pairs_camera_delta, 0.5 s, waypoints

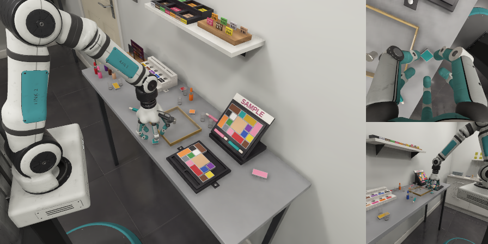R -122 42 1097, 3 73 69, -100 5 0, 52, tips 0 -34 147, 32 -10 146, 20 27 147, -20 28 147, -32 -11 147. Base. Camera 826, 0 -74 -67

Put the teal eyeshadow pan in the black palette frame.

position x=+0 y=+12 z=+8 rotation rx=-0.1 ry=-0.5 rz=-0.4 grip=-7 thumb thumb_x=+0 thumb_y=+4 thumb_z=+0 index index_x=-4 index_y=+1 index_z=+0 middle middle_x=-2 middle_y=-3 middle_z=+0 ring ring_x=+3 ring_y=-4 ring_z=+0 little little_x=+4 little_y=+1 little_z=+0 | base forward=+0 left=+0 turn_left=+0.0
